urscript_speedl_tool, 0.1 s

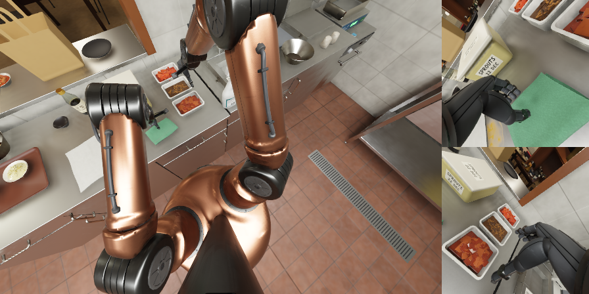R -156 512 537, 0 100 0, -56 0 83, 81, tips 13 -10 103, 18 89 104, 3 90 105, -11 90 102. L -350 700 399, 12 99 -11, 68 -16 -71, 34, tips 13 -16 105, 18 -63 106, 4 -63 105, -11 -63 103. Camera 737, 0 93 36, 100 0 0

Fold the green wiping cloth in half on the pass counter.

speedl(in_tool([0.000, 0.000, 0.000, 0.00, 0.00, 0.00]), a=5) # right
rq_move(0) # right
set_thumb([0.000, 0.000, 0.000]) # right
set_index([0.000, 0.000, 0.000]) # right
set_middle([0.000, 0.000, 0.000]) # right
set_ring([0.000, 0.000, 0.000]) # right
speedl(in_tool([-0.004, 0.071, -0.161, 0.12, 0.00, 0.00]), a=5) # left
rq_move(129) # left
set_thumb([-0.002, 0.011, -0.001]) # left
set_index([0.001, -0.012, 0.001]) # left
set_middle([0.000, -0.013, 0.000]) # left
set_ring([0.000, -0.012, 0.001]) # left
